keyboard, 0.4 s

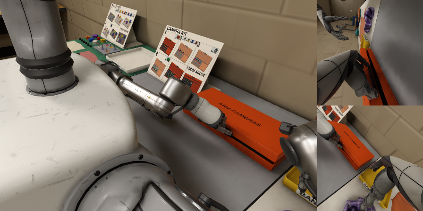R 347 419 356, 0 100 0, 55 0 84, 104, tips 9 -10 133, 26 111 135, 7 113 136, -11 43 71. L 226 521 633, 57 71 41, -62 5 79, 53, tips 11 -4 134, 17 -98 138, 7 -49 68, -11 -46 60. Base. Camera 585, 0 56 83, 100 0 0

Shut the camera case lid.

L> f1 w1 x15 thumb 2 0 0
